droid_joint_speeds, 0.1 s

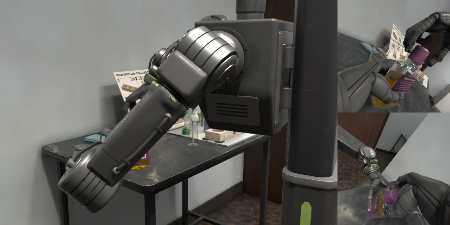R joints 111 43 -119 134 55 -53 79, 417 -71 153, -6 4 -100, 89 45 -4, 46, tips 13 10 104, 20 68 106, 5 69 105, -8 34 55, -18 33 50. L joints 35 29 -62 87 127 -41 -8, 419 -67 62, -59 -77 -22, -79 61 -3, 37, tips 13 -15 104, 15 -65 105, 3 -65 106, -11 -64 102, -23 -62 92. Torso joints 651. Base. Camera -190 805 397, 48 -85 -20, -87 -49 -1

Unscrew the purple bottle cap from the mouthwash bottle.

[0.29, -0.86, -0.10, -0.22, 0.75, -0.98, 1.87, 0.43, 0.000, 0.000, 0.000, 0.000, 0.000, 0.000, 0.000, 0.000, 0.000, 0.000, 0.000, 0.000, 0.000, 0.000, 0.000, 0.00, 0.01, 0.00, 0.02, 0.00, 0.01, 0.01, 0.72, 0.000, 0.000, 0.000, 0.000, 0.000, 0.000, 0.005, 0.010, -0.001, 0.000, 0.000, 0.000, 0.000, 0.000, 0.000, -0.003, 0.000, 0.000, 0.00]
